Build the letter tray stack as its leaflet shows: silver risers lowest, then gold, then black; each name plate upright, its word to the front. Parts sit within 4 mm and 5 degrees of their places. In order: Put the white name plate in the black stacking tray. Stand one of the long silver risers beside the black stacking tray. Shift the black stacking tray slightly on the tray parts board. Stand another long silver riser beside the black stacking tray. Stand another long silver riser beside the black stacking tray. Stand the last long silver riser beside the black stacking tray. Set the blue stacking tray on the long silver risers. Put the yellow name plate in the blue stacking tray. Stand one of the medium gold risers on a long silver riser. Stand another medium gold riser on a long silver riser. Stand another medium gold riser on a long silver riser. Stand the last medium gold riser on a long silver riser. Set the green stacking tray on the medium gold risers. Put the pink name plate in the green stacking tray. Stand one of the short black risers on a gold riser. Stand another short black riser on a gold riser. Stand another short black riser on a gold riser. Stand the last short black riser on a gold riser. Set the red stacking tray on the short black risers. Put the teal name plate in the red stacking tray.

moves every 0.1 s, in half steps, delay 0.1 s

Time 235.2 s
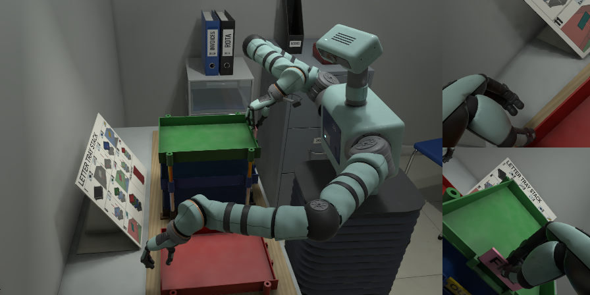C532 R533649524487599500402487487000t513531604i517542605m504543605e536604597 L465697420499600501599501513029t512482604i518440605m504440605e561643405

hold
R502500501
R503502502
R503504502e494514498
R502504501e492516497
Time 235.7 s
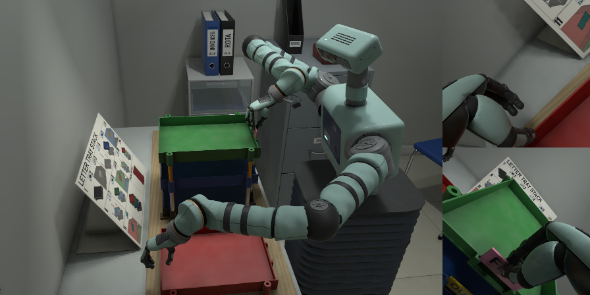C532 R533650524486599500402487487000t513531604i517542605m504543605e536604597 L465697420499600501599501513029t512482604i518440605m504440605e561643405

R502506501
R503506502
R503508502
R502506504
R502506504
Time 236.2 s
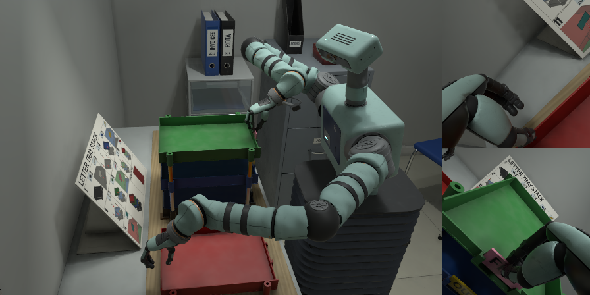C532 R533652524487599500402487487000t513531604i517542605m504543605e535606596 L465697420499600501599501513029t512482604i518440605m504440605e561643405

R503506502
R503506502
R502504504
hold
hold
R502498501
